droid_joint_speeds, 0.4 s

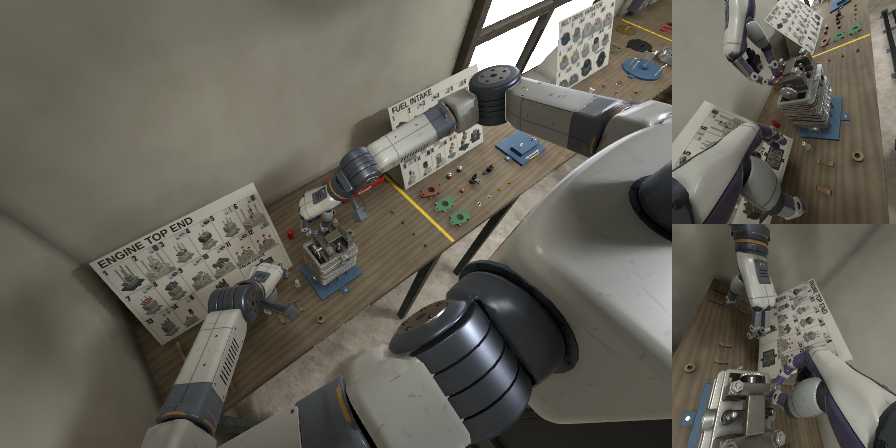R joints 72 12 -102 89 54 -41 29, 485 126 225, 0 0 -100, 46 89 0, 0, tips 23 39 124, 24 62 124, 7 44 74, -10 40 66, -21 39 60. L joints 19 72 -55 109 72 -29 -19, 417 295 170, 0 1 -100, -67 74 0, 81, tips 15 2 124, 24 -95 125, 6 -95 125, -10 -40 66, -22 -39 59. Torso joints 939. Base. Camera 88 344 950, 44 -31 -84, -58 -82 0

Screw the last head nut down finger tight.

[-0.12, 0.00, 0.10, 0.10, -0.45, -0.28, 0.57, 1.00, 0.000, 0.000, 0.000, 0.000, 0.000, 0.000, 0.000, 0.000, 0.000, 0.000, 0.000, 0.000, 0.000, 0.000, 0.000, 0.00, -0.01, 0.00, -0.01, 0.00, -0.01, 0.00, 0.15, 0.000, 0.000, 0.000, 0.000, 0.000, 0.000, 0.000, 0.000, 0.000, 0.000, 0.000, 0.000, 0.000, 0.000, 0.000, 0.000, 0.000, 0.000, 0.000]
